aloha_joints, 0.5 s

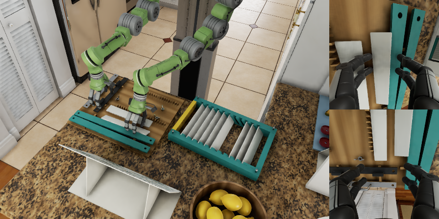R joints 1 29 49 18 43 -124 42, 627 -203 96, -7 0 -100, 100 1 -7, 89, tips 18 -52 147, 18 53 146, -18 52 146, -18 -52 147. L joints -21 23 36 35 147 88 -3, 673 2 37, 36 -1 -93, 93 1 36, 56, tips 19 36 147, 18 -36 147, -18 -36 147, -18 36 146. Torso joints 839. Base. Camera 1399 477 1053, -63 -28 -72, -44 90 3
[-0.371, 0.401, 0.631, 0.605, 2.562, 1.532, -0.055, 0.44, 0.019, 0.036, 0.147, 0.018, -0.036, 0.147, -0.018, -0.036, 0.147, -0.018, 0.036, 0.146, 0.010, 0.509, 0.854, 0.308, 0.757, -2.165, 0.741, 0.70, 0.018, -0.052, 0.147, 0.018, 0.053, 0.146, -0.018, 0.052, 0.146, -0.018, -0.052, 0.147, 0.839, 0.000, 0.000, 0.000]

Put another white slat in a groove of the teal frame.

[-0.366, 0.441, 0.593, 0.580, 2.574, 1.503, -0.046, 0.45, 0.019, 0.036, 0.147, 0.018, -0.036, 0.147, -0.018, -0.036, 0.147, -0.018, 0.036, 0.146, 0.009, 0.513, 0.850, 0.307, 0.756, -2.163, 0.740, 0.70, 0.018, -0.052, 0.147, 0.018, 0.053, 0.146, -0.018, 0.052, 0.146, -0.018, -0.052, 0.147, 0.839, 0.000, 0.000, 0.000]
